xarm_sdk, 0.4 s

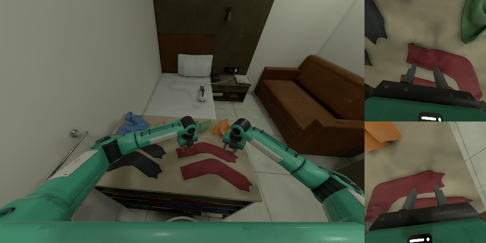R 540 -289 864, 0 0 -100, -50 -87 0, 46. L 555 -29 863, 0 0 -100, 41 -91 0, 46. Base. Head 0 45. Camera 139 -1 1516, 70 0 -71, 0 -100 0
right.set_servo_cartesian([540.3, -288.6, 864.0, 179.8, 0.0, -29.8])
right.set_gripper_position(357)
left.set_servo_cartesian([555.0, -29.5, 863.4, -179.7, 0.0, 24.1])
left.set_gripper_position(354)
base.move(0.0, 0.0, 0.0)
head.move(0.1, 45.0)

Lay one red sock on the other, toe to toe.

right.set_servo_cartesian([478.0, -316.5, 904.8, 179.8, 0.1, -30.1])
left.set_servo_cartesian([506.8, -17.6, 905.8, -179.9, -0.4, 20.7])
